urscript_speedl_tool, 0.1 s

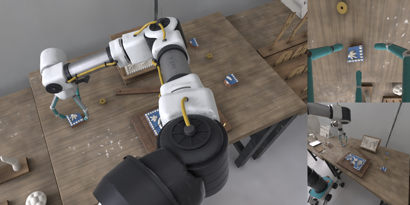R -311 920 554, 0 100 -1, -7 -1 -100, 87, tips 0 -50 199, 43 25 200, -43 25 199. Base. Camera 997, 0 84 55, 100 0 0

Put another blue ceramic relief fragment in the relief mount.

speedl(in_tool([-0.031, 0.000, 0.022, 0.00, 0.00, 0.00]), a=5)
rq_move(127)
set_thumb([0.000, 0.000, 0.000])
set_index([0.000, 0.000, 0.000])
set_middle([0.000, 0.000, 0.000])
set_base([0.000, 0.000, 0.00])
